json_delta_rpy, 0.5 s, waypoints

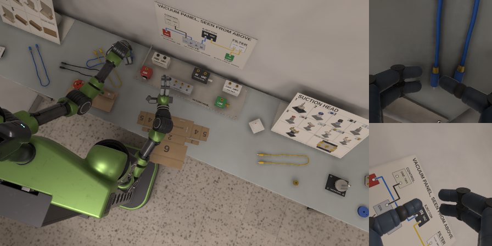R 535 -249 325, 84 16 51, -46 -30 84, 21, tips 0 -20 129, 12 19 130, -12 19 130. L 708 58 10, 2 -5 -100, 90 43 0, 22, tips 0 20 129, 12 -19 131, -12 -19 131. Base. Camera 91 -475 1438, 22 6 -97, 29 -96 0

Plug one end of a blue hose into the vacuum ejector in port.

{"right": {"position": {"x": 0.2, "y": -0.1, "z": -0.1}, "thumb": {"thumb_x": 0.0, "thumb_y": -0.2, "thumb_z": 0.1}, "index": {"index_x": 0.0, "index_y": -0.6, "index_z": -0.1}, "middle": {"middle_x": 0.0, "middle_y": -0.6, "middle_z": -0.1}}, "left": {"position": {"x": 2.1, "y": -2.1, "z": -10.2}, "rotation": {"roll": 0.0, "pitch": 0.0, "yaw": 1.0}, "thumb": {"thumb_x": 0.0, "thumb_y": 0.1, "thumb_z": 0.1}, "index": {"index_x": 0.0, "index_y": -0.3, "index_z": 0.1}, "middle": {"middle_x": 0.0, "middle_y": -0.3, "middle_z": 0.1}}}
